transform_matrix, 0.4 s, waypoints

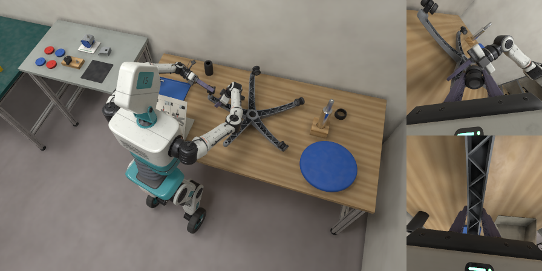R 590 -65 93, -4 49 -87, -100 -10 -1, 39. L 586 -29 211, 2 -94 -34, -45 -31 84, 49. Base. Camera -418 -763 1806, 38 33 -87, 53 -84 -9
right matrix: 0.086 -0.995 -0.042 0.590 -0.864 -0.096 0.495 -0.065 -0.496 -0.006 -0.868 0.093; gripper: 0.039
left matrix: 0.894 -0.448 0.018 0.586 -0.135 -0.307 -0.942 -0.029 0.428 0.839 -0.335 0.211; gripper: 0.049
base: 0.000 0.000 0.000

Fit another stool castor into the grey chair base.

right matrix: 0.061 -0.998 -0.034 0.591 -0.866 -0.070 0.496 -0.067 -0.497 -0.001 -0.868 0.096; gripper: 0.000
left matrix: 0.852 -0.522 0.034 0.591 -0.163 -0.328 -0.930 -0.026 0.497 0.787 -0.365 0.205; gripper: 0.039
base: 0.001 0.000 0.000
